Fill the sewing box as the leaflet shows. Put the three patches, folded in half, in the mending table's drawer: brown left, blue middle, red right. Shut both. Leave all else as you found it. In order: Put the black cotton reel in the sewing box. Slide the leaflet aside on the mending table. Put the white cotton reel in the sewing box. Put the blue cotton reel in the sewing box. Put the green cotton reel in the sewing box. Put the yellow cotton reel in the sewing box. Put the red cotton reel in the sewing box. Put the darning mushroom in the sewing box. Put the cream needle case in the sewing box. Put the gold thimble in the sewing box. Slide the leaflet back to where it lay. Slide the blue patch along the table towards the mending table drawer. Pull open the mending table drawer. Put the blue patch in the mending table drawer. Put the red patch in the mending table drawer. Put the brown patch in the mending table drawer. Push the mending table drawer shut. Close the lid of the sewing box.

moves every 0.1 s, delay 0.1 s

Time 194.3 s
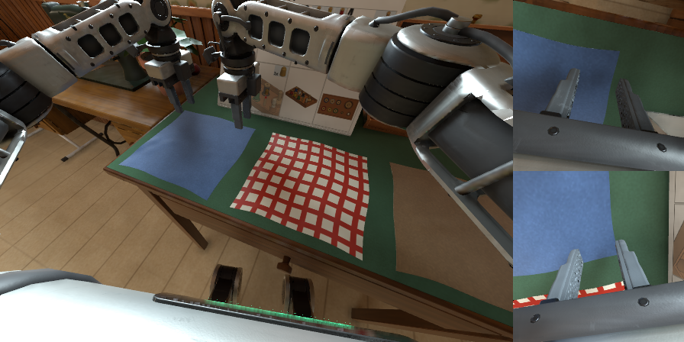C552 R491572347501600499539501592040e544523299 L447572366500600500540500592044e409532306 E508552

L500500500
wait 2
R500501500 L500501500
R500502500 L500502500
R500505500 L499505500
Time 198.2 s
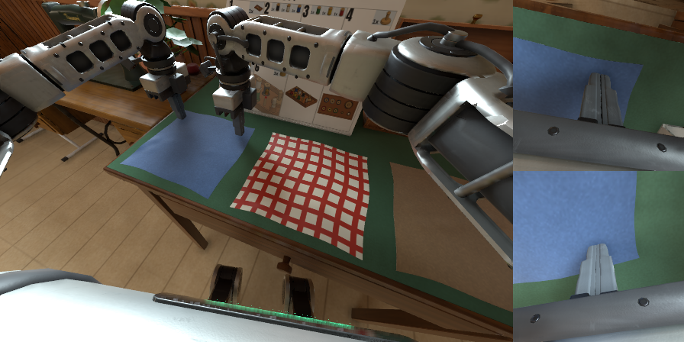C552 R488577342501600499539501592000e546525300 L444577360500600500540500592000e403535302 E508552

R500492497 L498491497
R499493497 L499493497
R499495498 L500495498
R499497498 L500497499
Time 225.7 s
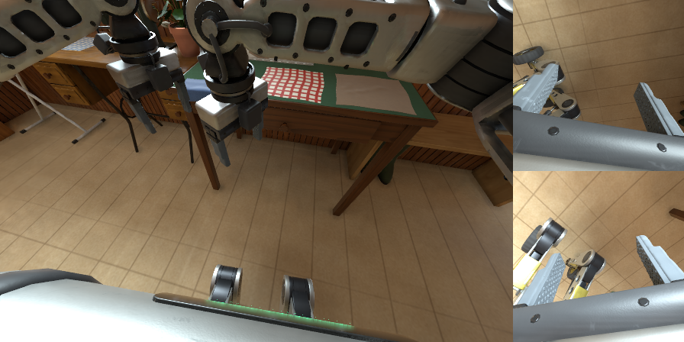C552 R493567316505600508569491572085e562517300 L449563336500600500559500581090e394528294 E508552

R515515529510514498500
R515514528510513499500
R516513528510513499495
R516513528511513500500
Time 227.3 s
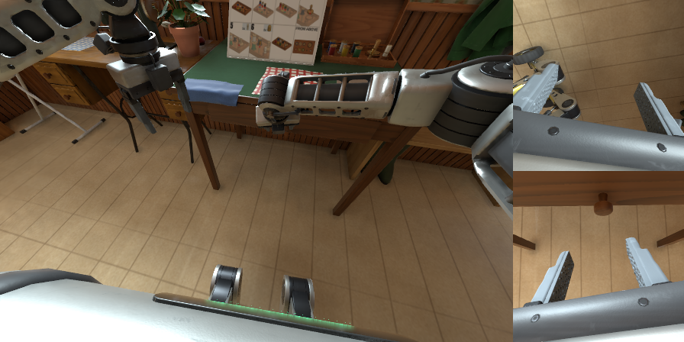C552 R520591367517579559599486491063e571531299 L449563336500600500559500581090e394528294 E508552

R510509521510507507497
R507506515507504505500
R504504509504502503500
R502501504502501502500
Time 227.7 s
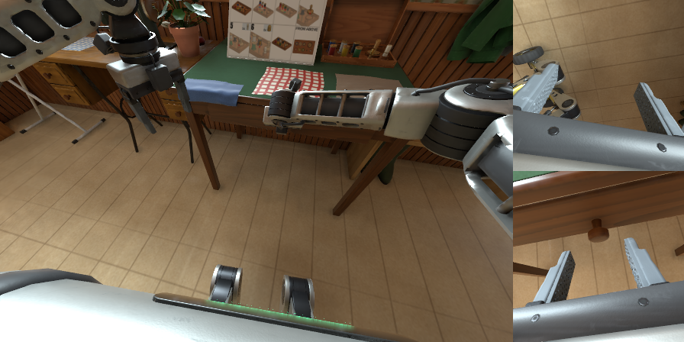C552 R524595376516572568598498479060e573536299 L449563336500600500559500581090e394528294 E508552

hold
hold
hold
R500503502
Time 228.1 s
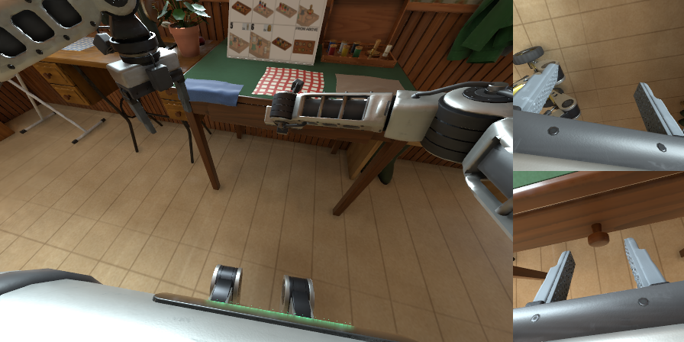C552 R525595377515571569598500478060e573537298 L449563336500600500559500581090e394528294 E508552

R500505504500500500497
R500510507500500500507
R501514510500500500506
R503518513
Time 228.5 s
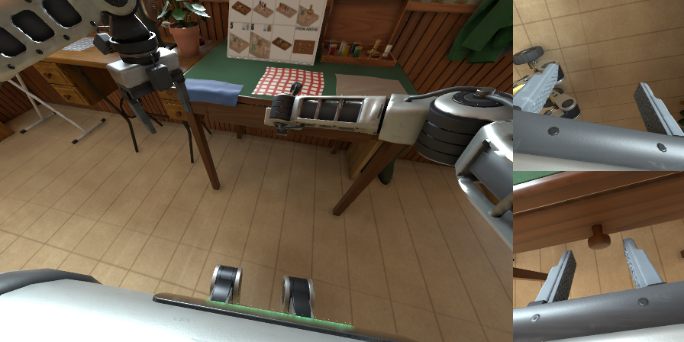C552 R525599380516571569598500478053e570540299 L449563336500600500559500581090e394528294 E508552

R503519514
R502518513
R502515510501500500497
R502509507
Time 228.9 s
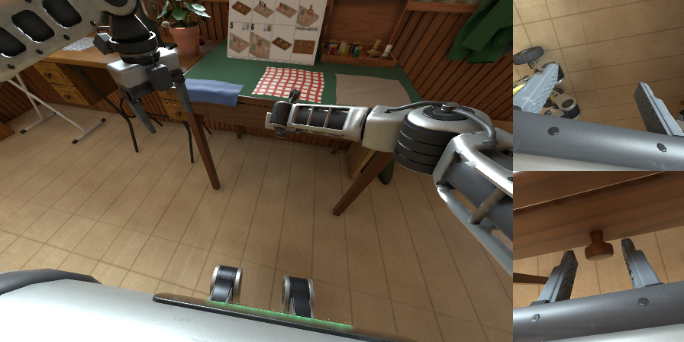C552 R526606385516571569598500478050e566544299 L449563336500600500559500581090e394528294 E508552

R501505504
hold
hold
hold
hold
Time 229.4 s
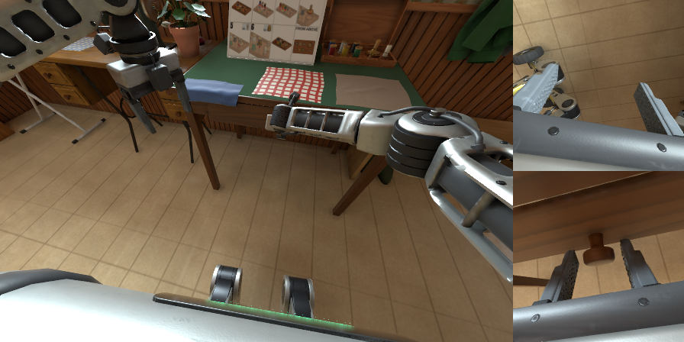C552 R526608386516571569598500478050e564546298 L449563336500600500559500581090e394528294 E508552

hold
R500499501
hold
R500500501
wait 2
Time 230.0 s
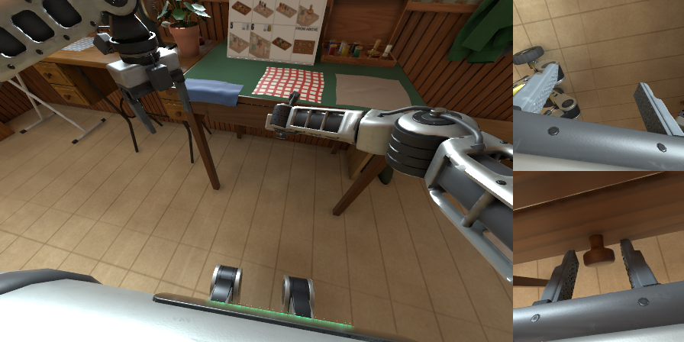C552 R526608387516570569598500478050e564546299 L449563336500600500559500581090e394528294 E508552

R500500500500500500493
hold
hold
R500500500500500500493
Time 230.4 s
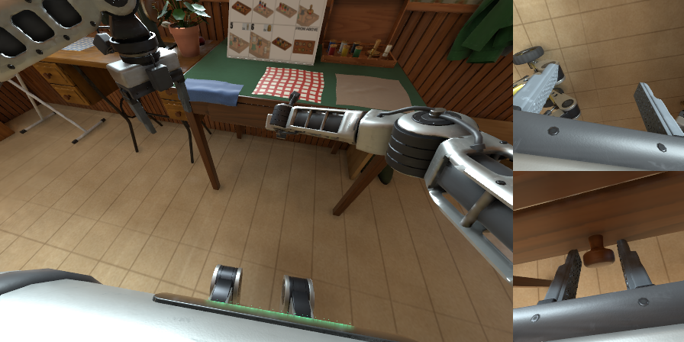C552 R526608387516571569598500478043e564546299 L449563336500600500559500581090e394528294 E508552

hold
R500500500500500500493
hold
R499500500500500500493
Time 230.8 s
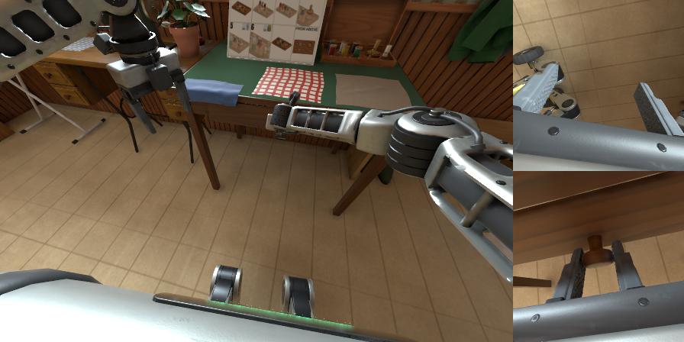C552 R527608387516571569597500478032e564546298 L449563336500600500559500581090e394528294 E508552

hold
hold
R499500500500500500504
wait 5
R498500497
R498500494
R497500488
R496500482
R494500477e512494499
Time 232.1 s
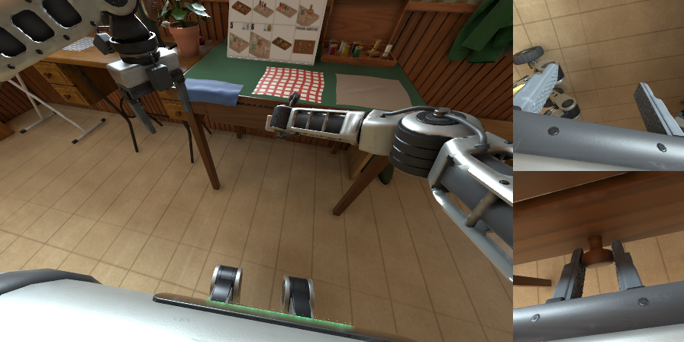C552 R526608384516570569597500478032e566545298 L449563336500600500559500581090e394528294 E508552

R494500475
R493500475
R493500476
R493500476
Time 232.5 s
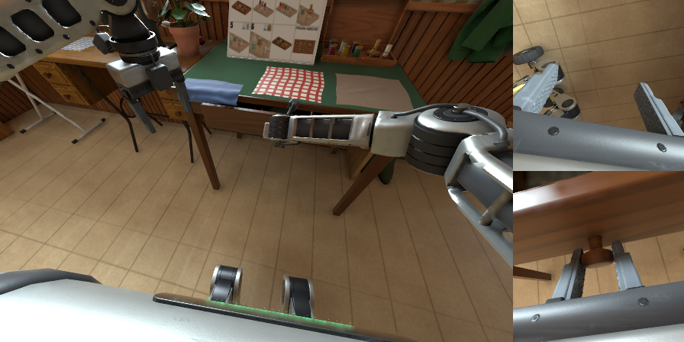C552 R523608373516570570597500478032e572544298 L449563336500600500559500581090e394528294 E508552

R493500475
R493500475
R494500476
R494500478
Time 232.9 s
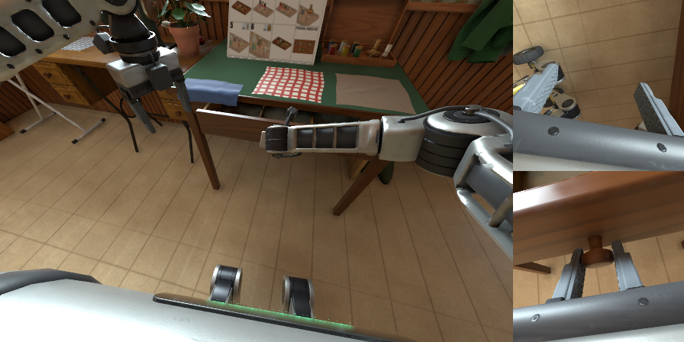C552 R521608364516570569597500478032e574544297 L449563336500600500559500581090e394528294 E508552

R495500481
R496500487e501497500
R497500492
hold
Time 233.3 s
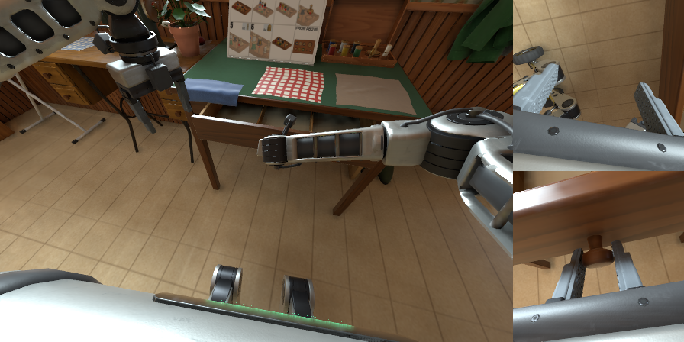C552 R519608356516570569597500478032e575544297 L449563336500600500559500581090e394528294 E508552

hold
hold
R499501497
R498501494
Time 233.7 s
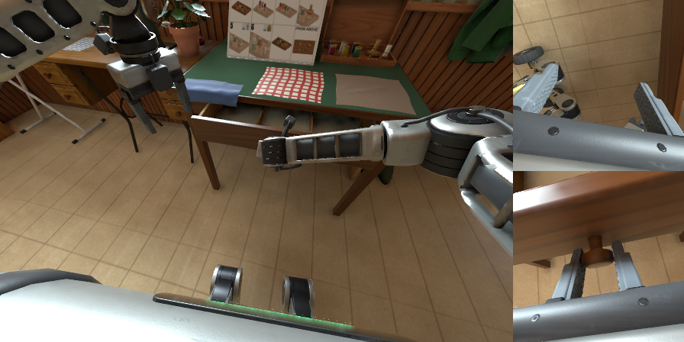C552 R519608355516570569597500478032e575544297 L449563336500600500559500581090e394528294 E508552

R496501489
R495501485
R495501481
R495501479
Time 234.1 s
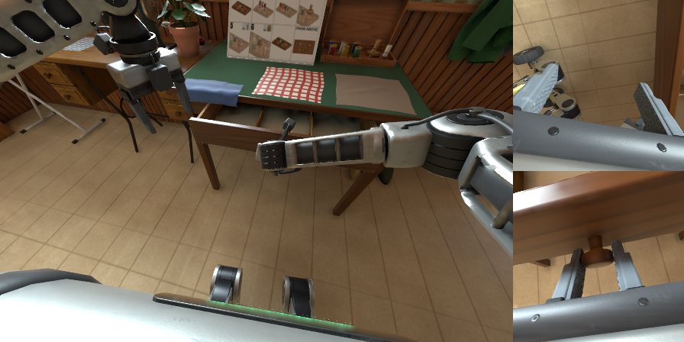C552 R518608352516570570597500478032e575544297 L449563336500600500559500581090e394528294 E508552

R495501479
R495500479
R495500479
R495500480e497500501
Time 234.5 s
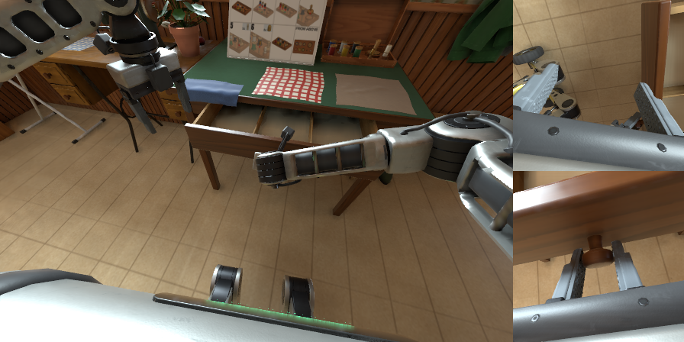C552 R517608343516570570597500478032e575546296 L449563336500600500559500581090e394528294 E508552

R495500480
R495501480
R495501482
R496501486
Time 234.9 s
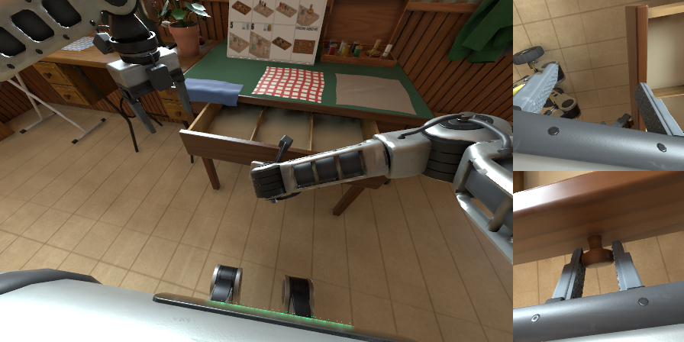C552 R514608334516570570597500478032e574547297 L449563336500600500559500581090e394528294 E508552

R497501490
R498501493
hold
hold
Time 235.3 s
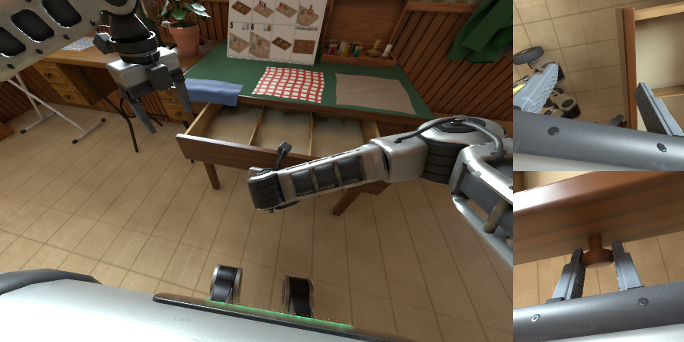C552 R514608330516570570597500478032e573547296 L449563336500600500559500581090e394528294 E508552

hold
R499501495
R498501492
R497501489e496497502
R497500487e494494503
